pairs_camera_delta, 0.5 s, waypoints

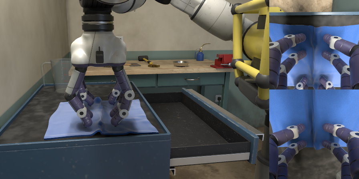R -122 27 895, 0 97 25, -99 3 -14, 50, tips 29 -38 234, 29 38 234, -29 37 234, -29 -37 234. L -96 74 709, 0 97 25, -99 4 -13, 49, tips 29 38 235, 29 -37 235, -29 -37 235, -29 38 235. Camera 1242, 0 -97 -24

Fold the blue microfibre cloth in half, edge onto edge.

R: position x=-4 y=+6 z=+1 grip=-11 thumb thumb_x=+0 thumb_y=+6 thumb_z=+0 index index_x=+0 index_y=-7 index_z=-1 middle middle_x=+0 middle_y=-8 middle_z=-1 ring ring_x=+0 ring_y=+8 ring_z=-1 | L: position x=-4 y=+6 z=+1 grip=-18 thumb thumb_x=+0 thumb_y=-11 thumb_z=-4 index index_x=+0 index_y=+15 index_z=-5 middle middle_x=+0 middle_y=+15 middle_z=-5 ring ring_x=+0 ring_y=-14 ring_z=-4
